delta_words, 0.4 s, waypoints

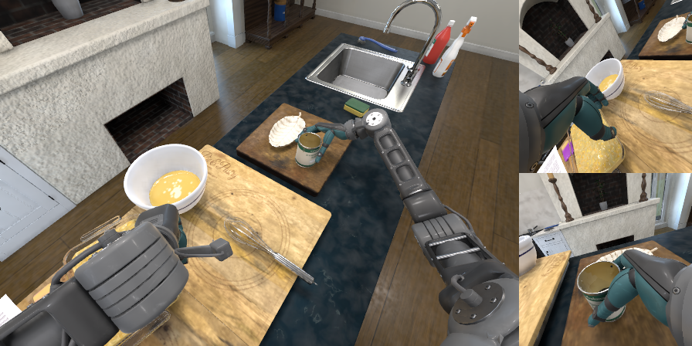R 169 585 552, -62 69 -36, -52 -2 86, 93, tips 16 -8 124, 21 98 126, 4 101 125, -13 101 122. L -151 425 158, -3 100 0, 42 1 -91, 49, tips 15 -17 124, 21 -80 126, 4 -83 125, -12 -81 122. Base. Head -41 53. Camera 668, 0 80 61, 100 0 0

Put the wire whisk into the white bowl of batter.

R right 17 up 20 away 9 tipaway 0 open 2t500500500i500503499m500500500r500500500 L right 89 down 34 near 2 cw 15 tipleft 1 open 1t500503500i500501499m500504500r500501500 B500500500
